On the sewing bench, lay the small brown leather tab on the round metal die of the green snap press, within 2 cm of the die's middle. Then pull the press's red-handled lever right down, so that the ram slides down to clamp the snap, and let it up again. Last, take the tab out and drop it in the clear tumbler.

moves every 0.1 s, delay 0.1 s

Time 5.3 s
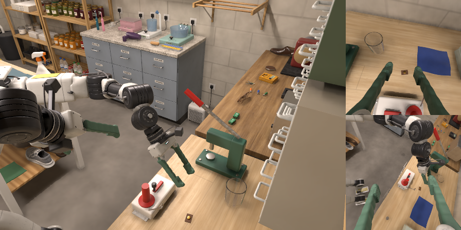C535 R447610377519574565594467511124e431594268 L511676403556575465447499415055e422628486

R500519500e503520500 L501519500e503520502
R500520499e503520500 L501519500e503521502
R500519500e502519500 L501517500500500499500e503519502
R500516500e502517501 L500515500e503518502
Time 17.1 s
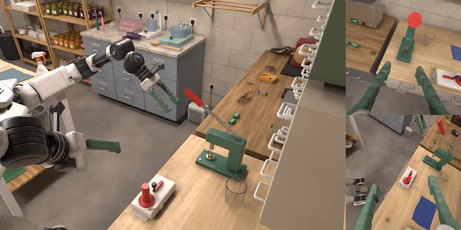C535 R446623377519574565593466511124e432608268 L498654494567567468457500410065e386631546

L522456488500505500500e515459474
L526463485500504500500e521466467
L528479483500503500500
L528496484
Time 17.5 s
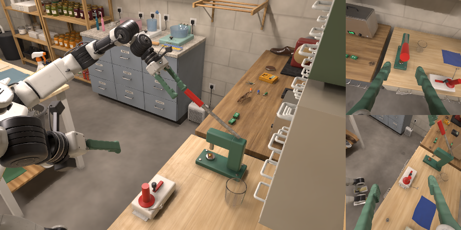C535 R446623377519574565593466511124e432608268 L507635490564567463450500413065e393613535

L526509486
L522515487
L517516490
L512513493
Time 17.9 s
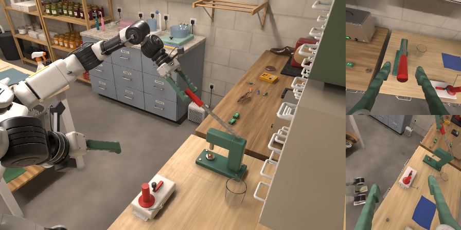C535 R446623377519574565593466511124e432608268 L518637483563567462449499414065e402611524

L506508496500500499500
hold
hold
hold
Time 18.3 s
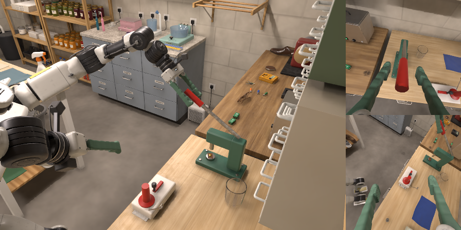C535 R446623377519574565593466511124e432608268 L521641481564567462449500414065e404613523

L500500500500500500460
L500500500500500500460
L500500500500500500460
L500500500
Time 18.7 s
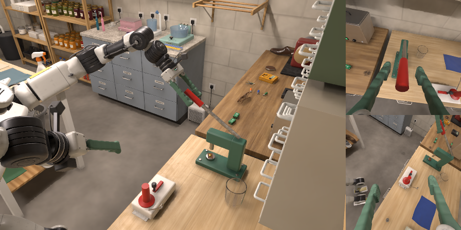C535 R446623377519574565593466511124e432608268 L521641481564567462449500414065e404613523

L500500500500500500463
hold
hold
hold
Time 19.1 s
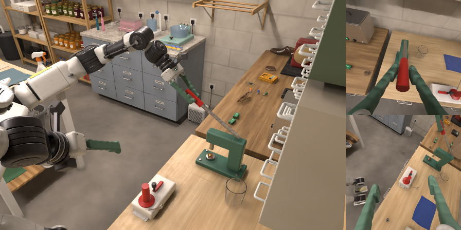C535 R446623377519574565593466511124e432608268 L521641482564567462449500414025e404613523

L499501499
L498505500499500498493
L496510502497500496504
L494519504495500492500
L492526505493501488500
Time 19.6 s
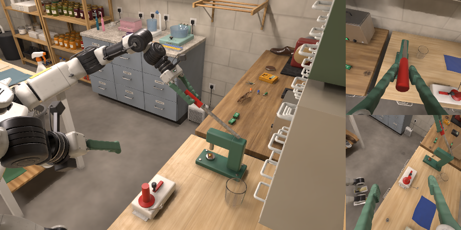C535 R446623377519574565593466511124e432608268 L521643482566564462450500414025e402617527

L491534505491501486500
L492537505490501485500
L494538503489501485500
L496536502490501486500
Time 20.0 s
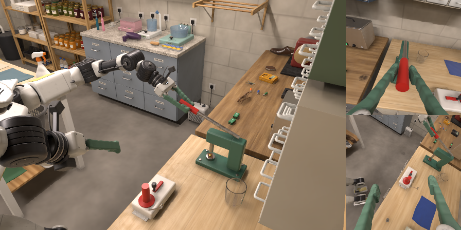C535 R446623377519574565593466511124e432608268 L517656485578545456450501413025e389640544

L497532501492501488500
L499526500493500490500
L500520499495500493500
L500514499497500496500
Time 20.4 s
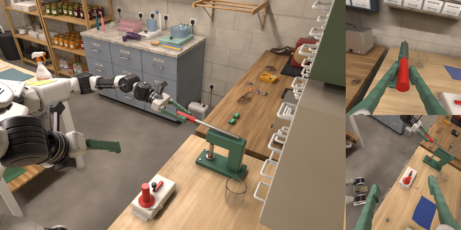C535 R446623377519574565593466511124e432608268 L515668485584524451449500414025e379660550

L500508499498500498500
hold
hold
hold
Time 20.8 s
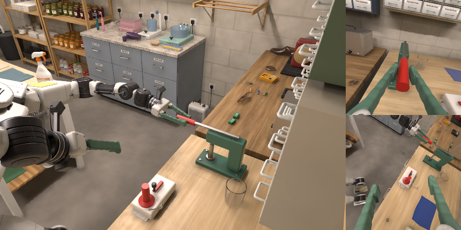C535 R446623377519574565593466511124e432608268 L515672485585518450450500414025e378664550

L500504499500500500500
L500505499499500499500
L500505499
hold
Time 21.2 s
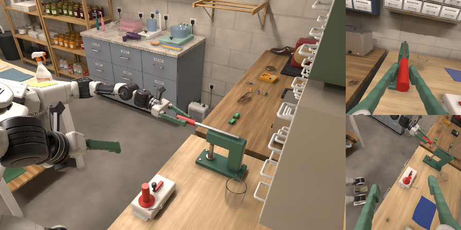C535 R446623377519574565593466511124e432608268 L515672485585517450450500414025e377665549

hold
hold
L500503499500500500500
hold
hold
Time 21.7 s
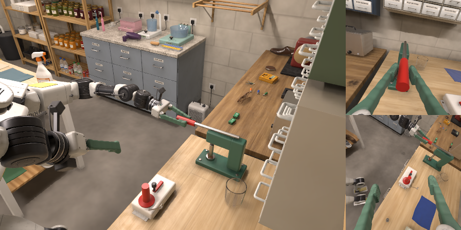C535 R446623377519574565593466511124e432608268 L515673485585516450450500414025e377665549

hold
L500503499
L500504499500501500500
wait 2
L500495499502500504500
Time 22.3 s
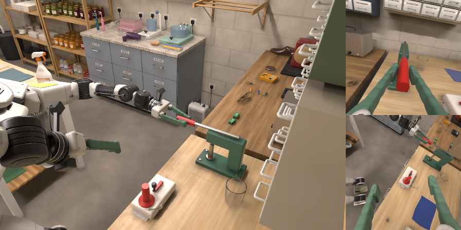C535 R446623377519574565593466511124e432608268 L515673485585516450449500414025e377666549

L500486499505500508500
L501476499507500511500
L502470498508500513500
L504467497509500514500e526449487
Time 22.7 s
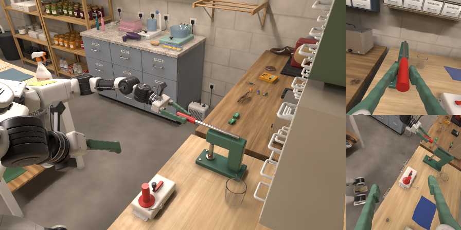C535 R446623377519574565593466511124e432608268 L515667485583526451449500414025e380658549

L506468496510500514500e528445481
L507469495509500514500
L508472494509500513500
L508476494508500511500
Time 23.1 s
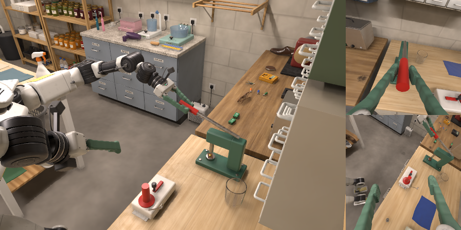C535 R446623377519574565593466511124e432608268 L517653484575548455449500414025e391636543

L508480495506500509500
L507485495505500507500
L505489496504499505500
L504492497503499504500
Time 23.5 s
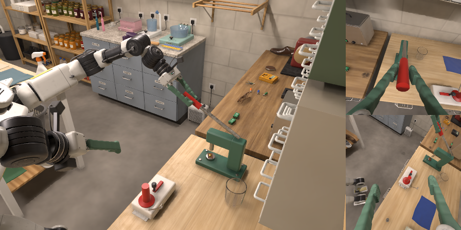C535 R446623377519574565593466511124e432608268 L520644483567562460449500414025e401620530

L503494497
L502496498501500502500
L502497498
hold
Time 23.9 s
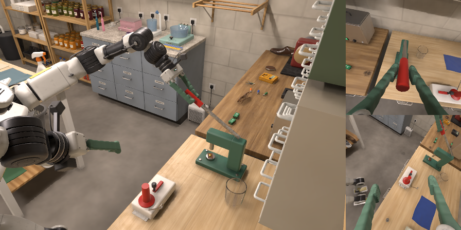C535 R446623377519574565593466511124e432608268 L521641482565566462449500414025e403614524

hold
hold
L501500499500500500535
hold
hold
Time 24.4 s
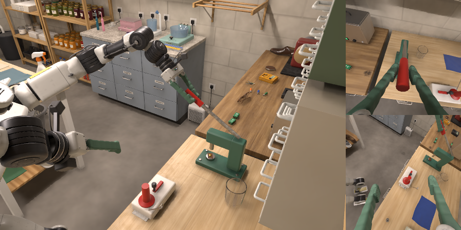C535 R446623377519574565593466511124e432608268 L521641482564567462449500414025e404613523

hold
hold
hold
hold
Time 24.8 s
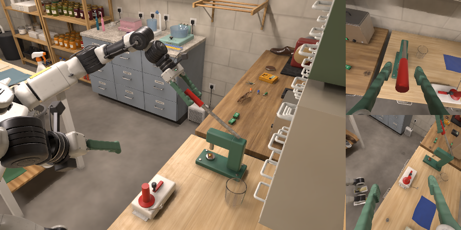C535 R446623377519574565593466511124e432608268 L522641481564567462449500414060e404613523

hold
L496496502
L490490506
L483484511
L477479515
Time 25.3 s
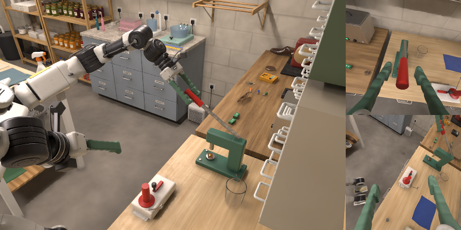C535 R446623377519574565594466511124e432608268 L520639483564567462449500414060e402613524

L472483518500499501500
L468492521500498501500e472496529
L464503524500496500500e467503536
L461513526500494500500
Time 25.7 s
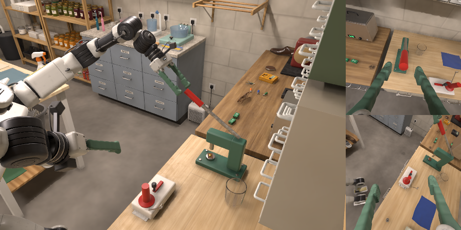C535 R446623377519574565593466511124e432608268 L508632490565567464451500413060e393610534

L463524524500493501500
L469535519500493501500
L480542510500493501500
L491547500499493501500
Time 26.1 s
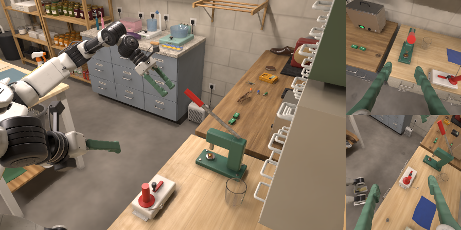C535 R446623377519574565593466511124e432608268 L492642499569567471461501408060e378619549

L503547491499493500500
L515545484500493500500
L522541479500493500500
L525539477500492500500
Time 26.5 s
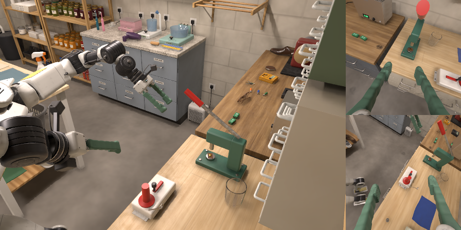C535 R446623377519574565593466511124e432608268 L492662497571567478471500404060e378629551

L527537476500492500500
L529534475500492500500
L530532475500492500494
L532530474500492499500
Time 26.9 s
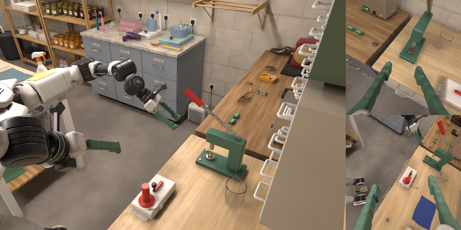C535 R446623377519574565593466511124e432608268 L504678487573567487482500402060e391636543

L532530474501493499500
L532530473501492499500
L530528476500493500500
L528525480500495500500
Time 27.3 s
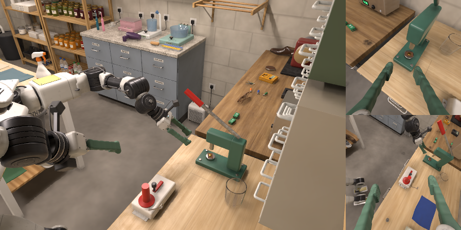C535 R446623377519574565593466511124e432608268 L518692476574567495494500400054e405642528

L523521487500497499500
L517516493
L511510498
hold
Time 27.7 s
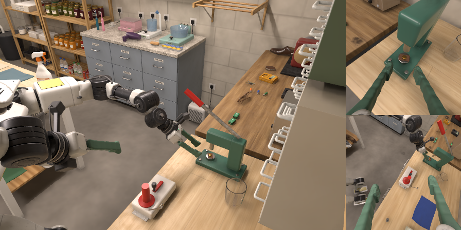C535 R446623377519574565593466511124e432608268 L529701469574567499499500400054e413647517

hold
hold
hold
L509502500
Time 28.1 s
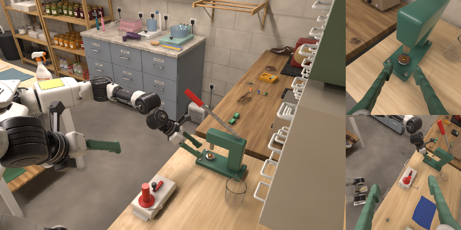C535 R446623377519574565593466511124e432608268 L530702469574567499499500400054e413647516

L517504500500501500500
L521506499
L522505499500501500500
L521505499
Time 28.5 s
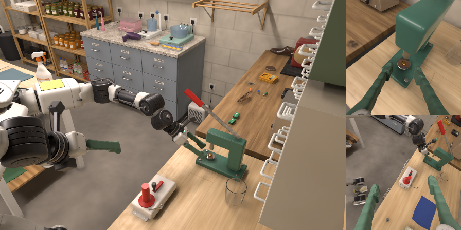C535 R446623377519574565593466511124e432608268 L536704469574567498498500400054e415648512

L519504499
L512504499
L507504499
hold
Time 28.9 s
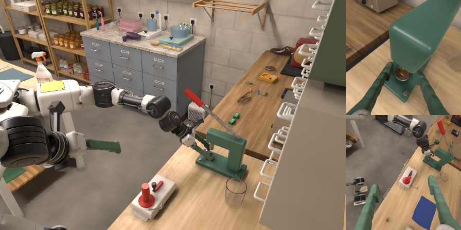C535 R446623377519574565593466511124e432608268 L544706469574567498497500400054e419648504

hold
hold
L500500500500500500479
hold
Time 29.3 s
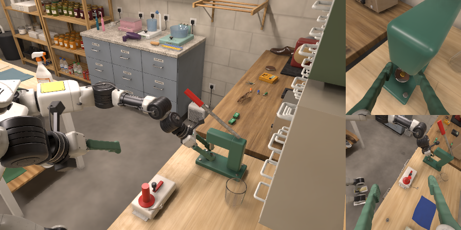C535 R446623377519574565593466511124e432608268 L544706469574567498497500400054e419648503

hold
hold
hold
hold
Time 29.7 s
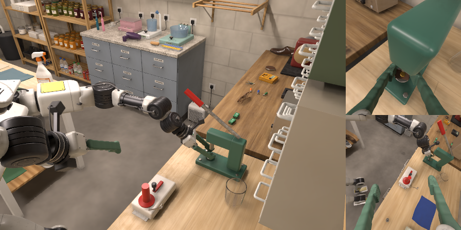C535 R446623377519574565593466511124e432608268 L544706469574567498497500400035e419648503

hold
L497497501
L492494501
L482492502
L473492501
L470493502
